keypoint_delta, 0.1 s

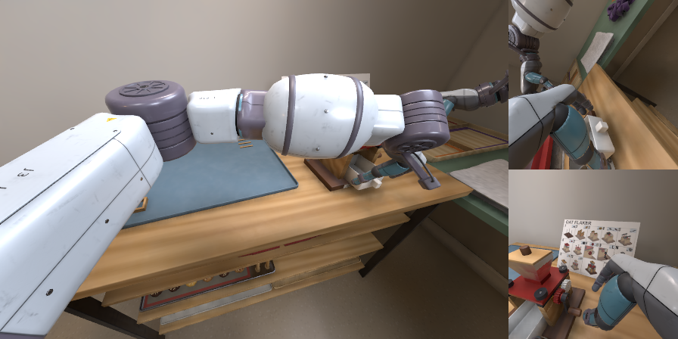R 504 253 530, -52 84 -12, -30 -5 95, 26, tips 21 26 153, 22 90 155, 9 54 93. L 363 329 383, -11 91 41, -96 1 -29, 111, tips 22 8 153, 29 -123 154, 5 -124 154. Camera 405, 0 62 78, 100 0 0

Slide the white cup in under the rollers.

R500500500t500499500i500500500m500500500 L508502480499494510489496510t500500500i500500500m500500500
